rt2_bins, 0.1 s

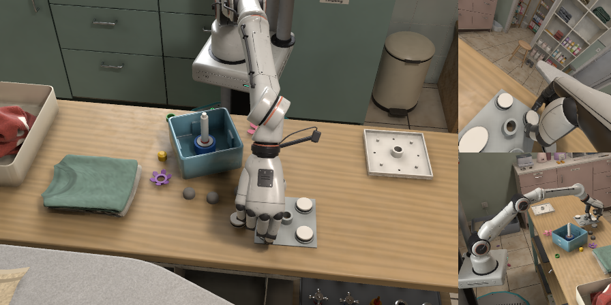R 833 350 26, 0 0 -100, 97 24 0, 18, tips 21 38 176, 22 94 178, 9 62 98, -14 57 88, -30 56 79. Camera 1607 500 1087, -66 -22 -72, -32 95 1

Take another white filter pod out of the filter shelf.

0 128 127 134 128 128 128 249 128 128 128 128 128 128 128 128 127 128 129 126 127 129 127
